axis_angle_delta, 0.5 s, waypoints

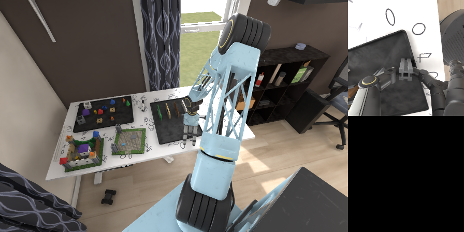R 483 -364 56, 0 0 -100, -71 70 0, 22, tips 0 -25 175, 30 112 167, 0 21 177, -30 112 167. Base. Camera 4 153 923, 55 -43 -72, -62 -79 0

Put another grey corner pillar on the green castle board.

position: 0.0 0.0 0.8; gripper: 0.8; thumb: 0.0 1.2 -0.4; index: 0.0 -1.1 0.7; middle: 0.0 -1.9 -0.7; ring: 0.0 -1.4 0.8
